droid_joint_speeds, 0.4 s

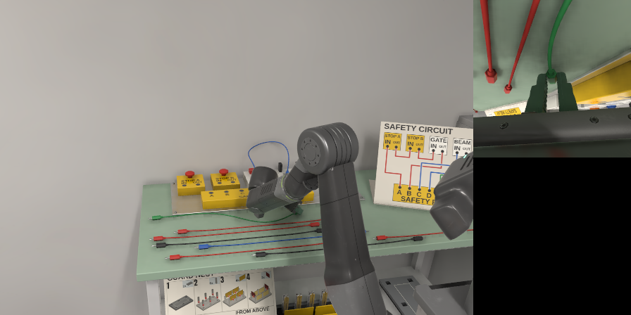R joints -20 33 95 -54 61 -64, 590 -13 864, 31 -64 -71, 90 44 0, 13. Torso joints 275. Base. Camera -498 411 1575, 89 -17 -41, -18 -98 2

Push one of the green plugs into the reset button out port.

[0.11, -0.19, -0.18, 0.30, 0.10, -0.11, 1.00, 0.000, 0.000, 0.000, 0.000]
